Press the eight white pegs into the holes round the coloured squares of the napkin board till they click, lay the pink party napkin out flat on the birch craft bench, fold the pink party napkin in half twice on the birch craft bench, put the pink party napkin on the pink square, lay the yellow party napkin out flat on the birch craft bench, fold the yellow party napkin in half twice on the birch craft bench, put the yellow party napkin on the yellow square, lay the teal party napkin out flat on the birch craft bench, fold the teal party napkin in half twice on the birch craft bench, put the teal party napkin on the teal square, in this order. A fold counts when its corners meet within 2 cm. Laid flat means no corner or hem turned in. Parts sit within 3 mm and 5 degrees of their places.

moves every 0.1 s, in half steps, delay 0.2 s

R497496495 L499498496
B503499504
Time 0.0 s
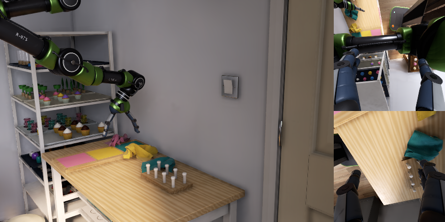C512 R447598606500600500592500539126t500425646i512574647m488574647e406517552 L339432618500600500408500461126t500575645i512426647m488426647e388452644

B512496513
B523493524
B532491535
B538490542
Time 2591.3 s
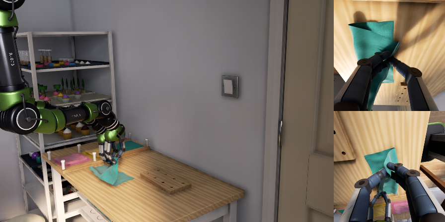C512 R441623585492600501419494441000t500492646i512503648m488503648e382556504 L429638624511598486581499558000t500505647i512495648m488494647e331554595

L475474493
R496500497500496500500 L475474493501496506500
R496500497500496500500 L473476493501496506500
R496500497 L474476495501496504500
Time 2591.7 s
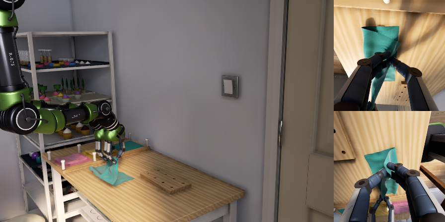C512 R441623585493600501420495440000t500492646i512503648m488503648e381556503 L425634624509599487579501561000t500505647i512495648m488494647e327555594

L473478493501496504500
R496500499500498500500 L471476490503494505500
R496500499500496500500 L472478488503494505500
R494502499 L472480486501494504500
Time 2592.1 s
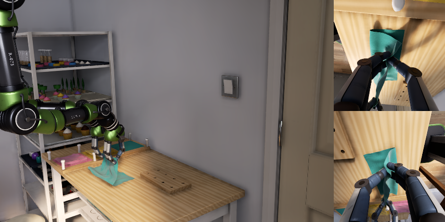C512 R441623585493600501421495439000t500492646i512503648m488503648e381556503 L420630623506599488578503563000t500505647i512495648m488494647e323555592

R495502497500496500500 L473484484501496504500
L473484482501496504500
R496500497502496500500 L471486482501496504500
L473486482501496504500
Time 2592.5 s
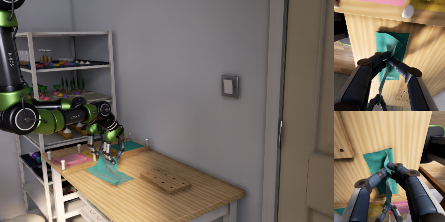C512 R440623584493600501422495438000t500492646i512503648m488503648e381556503 L416626621504599489576504565000t500505647i512495648m488494647e319556591

R496500499 L477488483501496504500
R496500499500498498500 L480490486
hold
L493498495
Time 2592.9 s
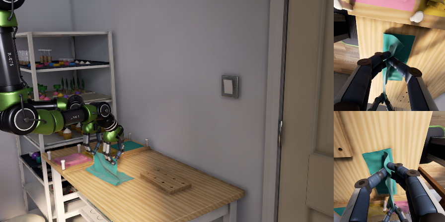C512 R440624584492600501423495436000t500492646i512503648m488503648e381556503 L411624618502599490574505567000t500505647i512495648m488494647e315556589

hold
hold
hold
hold
hold
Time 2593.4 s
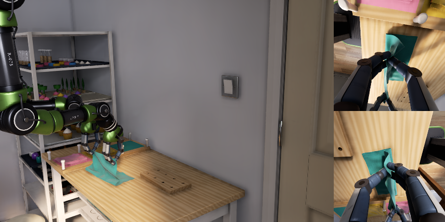C512 R440624584493600501424495436000t500492646i512503648m488503648e381556502 L410624617501600490574506567000t500505647i512495648m488494647e313556589

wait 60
R496498497 L496496497
R493496495 L491494494500500498500
R489496492502500498500 L486492489
R486496489503500496500 L482492486503498496500
R484496487503500495500 L483490484503498496500
R484498487503502496500 L481490484503500495500
